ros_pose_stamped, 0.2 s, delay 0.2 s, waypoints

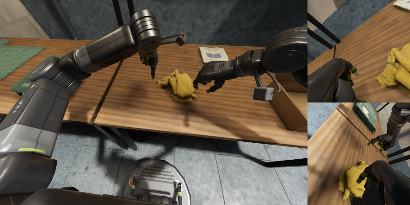R 458 -151 936, 22 -5 -97, 29 96 2, 18, tips 15 23 124, 15 70 125, 6 43 74, -10 41 66, -21 39 60. L 552 63 939, 0 0 -100, -99 -15 0, 43, tips 15 -7 125, 15 -87 125, 6 -43 74, -10 -40 66, -21 -39 60. Base. Camera 155 8 1250, 56 8 -82, 11 -99 -2
right_pose: {position: {x: 0.4579, y: -0.1509, z: 0.9359}, orientation: {x: 0.148, y: 0.982, z: -0.006, w: 0.114}}
right_gripper: {position: 0.0180}
right_thumb: {thumb_x: 0.0153, thumb_y: 0.0235, thumb_z: 0.1241}
right_index: {index_x: 0.0153, index_y: 0.0696, index_z: 0.1251}
right_middle: {middle_x: 0.0061, middle_y: 0.0434, middle_z: 0.0742}
right_ring: {ring_x: -0.0095, ring_y: 0.0407, ring_z: 0.0663}
right_little: {little_x: -0.0215, little_y: 0.0389, little_z: 0.0597}
left_pose: {position: {x: 0.5523, y: 0.0633, z: 0.9393}, orientation: {x: 0.757, y: -0.653, z: -0.001, w: 0.002}}
left_gripper: {position: 0.0428}
left_thumb: {thumb_x: 0.0153, thumb_y: -0.0073, thumb_z: 0.1246}
left_index: {index_x: 0.0150, index_y: -0.0868, index_z: 0.1254}
left_middle: {middle_x: 0.0059, middle_y: -0.0434, middle_z: 0.0745}
left_ring: {ring_x: -0.0097, ring_y: -0.0403, ring_z: 0.0664}
left_little: {little_x: -0.0215, little_y: -0.0393, little_z: 0.0599}
base: {forward: 0.0000, left: 0.0000, turn_left: 0.000}

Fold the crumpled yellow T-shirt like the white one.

right_pose: {position: {x: 0.4568, y: -0.1409, z: 0.9059}, orientation: {x: 0.030, y: 0.991, z: -0.004, w: 0.130}}
right_gripper: {position: 0.0181}
right_thumb: {thumb_x: 0.0152, thumb_y: 0.0238, thumb_z: 0.1240}
right_index: {index_x: 0.0150, index_y: 0.0699, index_z: 0.1252}
right_middle: {middle_x: 0.0060, middle_y: 0.0434, middle_z: 0.0736}
right_ring: {ring_x: -0.0095, ring_y: 0.0398, ring_z: 0.0662}
right_little: {little_x: -0.0204, little_y: 0.0389, little_z: 0.0597}
left_pose: {position: {x: 0.5656, y: 0.0346, z: 0.9193}, orientation: {x: 0.764, y: -0.645, z: 0.000, w: -0.001}}
left_gripper: {position: 0.0432}
left_thumb: {thumb_x: 0.0153, thumb_y: -0.0068, thumb_z: 0.1248}
left_index: {index_x: 0.0151, index_y: -0.0871, index_z: 0.1256}
left_middle: {middle_x: 0.0059, middle_y: -0.0441, middle_z: 0.0740}
left_ring: {ring_x: -0.0098, ring_y: -0.0404, ring_z: 0.0664}
left_little: {little_x: -0.0210, little_y: -0.0393, little_z: 0.0595}
base: {forward: 0.0001, left: -0.0001, turn_left: 0.000}
